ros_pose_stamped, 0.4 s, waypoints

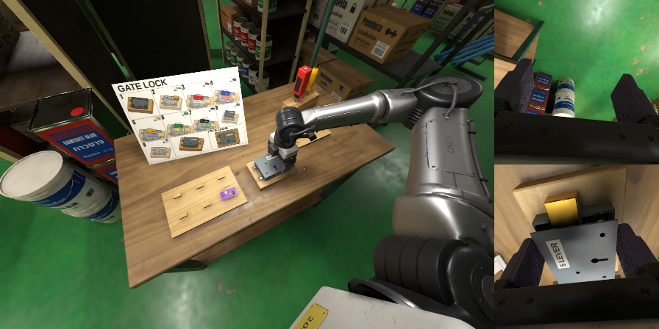R 402 -354 72, 0 0 -100, -98 22 0, 87. L 46 519 444, 0 0 -100, 0 100 0, 94. Base. Head -39 58. Camera 213 -44 581, 41 -34 -85, -64 -77 0
right_pose: {position: {x: 0.4020, y: -0.3544, z: 0.0724}, orientation: {x: 0.624, y: -0.782, z: 0.001, w: 0.000}}
right_gripper: {position: 0.0874}
left_pose: {position: {x: 0.0459, y: 0.5191, z: 0.4443}, orientation: {x: 0.000, y: 1.000, z: 0.000, w: 0.000}}
left_gripper: {position: 0.0940}
base: {forward: 0.0000, left: 0.0000, turn_left: 0.000}
head: {pan: -0.689, tilt: 1.014}

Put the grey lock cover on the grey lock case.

right_pose: {position: {x: 0.4014, y: -0.3590, z: 0.0664}, orientation: {x: 0.624, y: -0.782, z: 0.000, w: 0.000}}
right_gripper: {position: 0.0740}
left_pose: {position: {x: 0.0455, y: 0.5192, z: 0.4443}, orientation: {x: 0.000, y: 1.000, z: 0.000, w: 0.000}}
